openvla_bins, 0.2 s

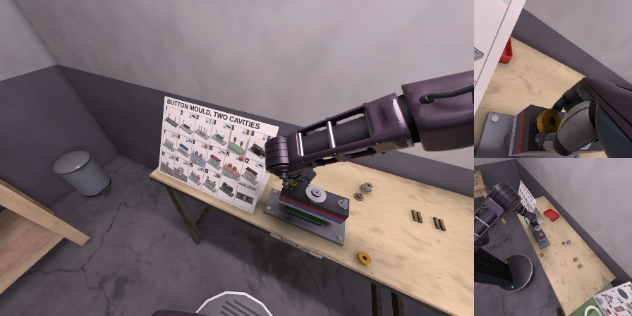R 158 70 503, 0 70 72, 81 -42 40, 15, tips 13 20 104, 12 59 105, 5 38 53, -9 35 47, -18 35 43. Base. Camera 560, 0 -69 -72

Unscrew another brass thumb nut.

127 128 127 128 103 102 0 128 128 128 128 128 128 128 128 128 128 128 128 128 128 128 128 128 128
